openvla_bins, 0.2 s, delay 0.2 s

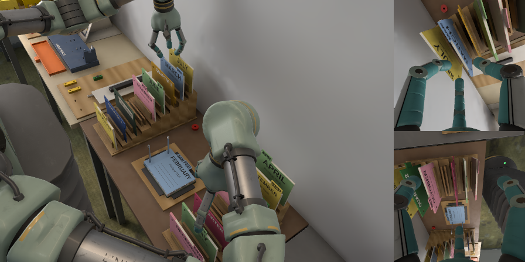R 43 150 708, -6 68 73, -100 -5 -4, 138, tips 0 -77 147, 67 38 147, -67 39 147. L -90 -271 1072, 4 64 77, -81 47 -35, 41, tips 0 36 147, 21 -12 147, -22 -12 147. Base. Camera 870, 5 -68 -73

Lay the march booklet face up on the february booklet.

128 128 128 128 128 128 248 128 128 128 128 128 128 128 128 128 128 128 128 128 128 129 38 128 129 127 124 130 126 131 130 126 128 128 128
